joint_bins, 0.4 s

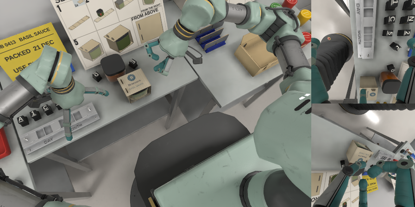R joints 71 39 -64 117 -119 97 135, 437 -63 175, 1 48 -88, -1 88 48, 9, tips 0 0 147, 16 10 109, -17 10 108. L joints 87 46 -87 116 -133 117 61, 445 229 132, 1 8 -100, 86 51 5, 142, tips 0 104 131, 90 -52 133, -91 -52 132. Torso joints 405. Base. Camera 109 147 785, 32 -22 -92, -47 -88 4

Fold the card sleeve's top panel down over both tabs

132 131 128 132 129 134 129 17 128 128 128 128 128 128 128 128 128 133 130 128 130 131 133 125 255 128 128 128 128 128 128 128 128 128 128 128 128 128
